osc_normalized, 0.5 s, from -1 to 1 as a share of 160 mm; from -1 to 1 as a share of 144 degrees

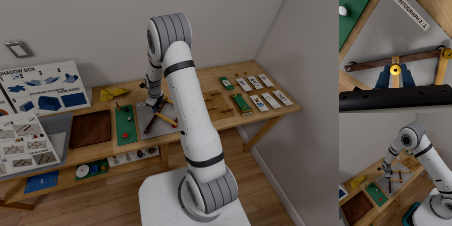R 571 72 84, 0 0 -100, 72 -70 0, 24. Base. Head -14 53. Camera -4 132 803, 58 -14 -80, -24 -97 0

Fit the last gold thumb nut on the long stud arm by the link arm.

[-0.005, 0.000, -0.114, 0.000, 0.000, 0.000, 0.67, 0.000, 0.000, 0.000, 0.000, 0.000]
